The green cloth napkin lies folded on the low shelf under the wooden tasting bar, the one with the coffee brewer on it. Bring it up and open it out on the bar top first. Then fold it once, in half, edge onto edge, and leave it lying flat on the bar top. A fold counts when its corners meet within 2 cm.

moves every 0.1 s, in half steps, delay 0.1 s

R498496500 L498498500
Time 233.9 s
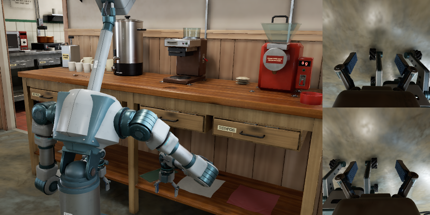C514 R512714604500600499594500465096e549647535 L416720632499600500594501465096e369677568

R498504498e505500509 L498506498
R497522494498500500500e514506514 L497522494498500500500e504520499
R497540494e518518516 L497538492e504536499
R498544498e518528518 L498542498e504544500
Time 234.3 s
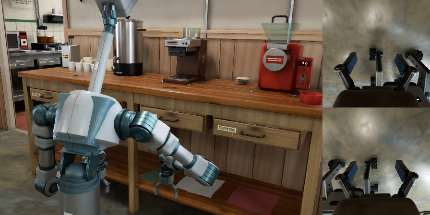C514 R511719603500600498594499465096e551649537 L416726630499600499594500465096e369681567

R500534502e518530516 L500536502e506544503
R501520504e516522514 L501522504e507536505
R501502506502500500500e511506511 L503506506502500500500e507518505
L501496506
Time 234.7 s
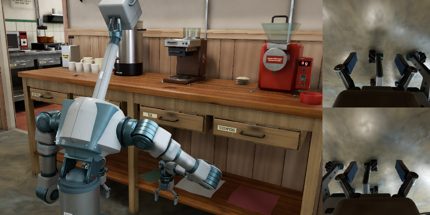C514 R512725604500600499594500465096e555653540 L416732631499600499594501465096e370689567

L500494502502500498500
L498500498
hold
R498496498500498500491 L498498500500502500493
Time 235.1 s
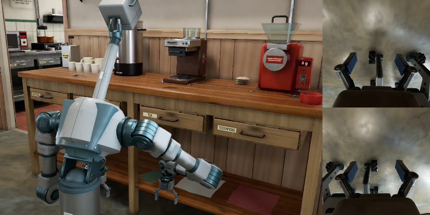C514 R512725604500600499594500465096e555653540 L416731632500600500594500465096e370688567

R486490486500490500500 L492492503502512496500
R469484470500480498482 L485486506507524493489
R460480463500476498500 L481482506509530491500
R460478465500474500489 L481482508507530489492
